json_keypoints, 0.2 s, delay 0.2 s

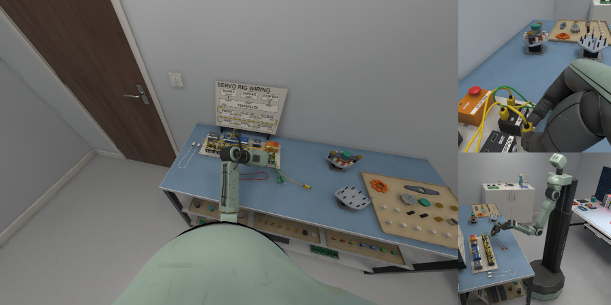R 609 -248 113, 54 -26 -80, -37 -93 5, 1, tips 19 41 148, 21 70 150, 8 54 76, -14 51 68. Base. Head -8 50. Camera 107 -10 777, 64 -9 -76, -13 -99 0
{"arm": {"points": [544.0, -216.9, 208.3, 613.3, -238.0, 112.0, 605.4, -257.9, 113.0], "thumb": [18.7, 41.5, 147.8], "index": [21.4, 70.3, 149.9], "middle": [8.5, 53.7, 75.8], "ring": [-13.7, 51.4, 67.6]}, "base": [0.0, 0.0, 0.000], "head": [-0.133, 0.869]}

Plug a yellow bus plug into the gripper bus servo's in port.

{"arm": {"points": [582.0, -206.7, 180.9, 659.8, -229.8, 91.9, 650.8, -248.1, 91.1], "thumb": [21.2, 59.8, 141.3], "index": [24.4, 51.2, 142.8], "middle": [8.5, 53.7, 75.7], "ring": [-13.7, 50.8, 67.4]}, "head": [-0.131, 0.869]}
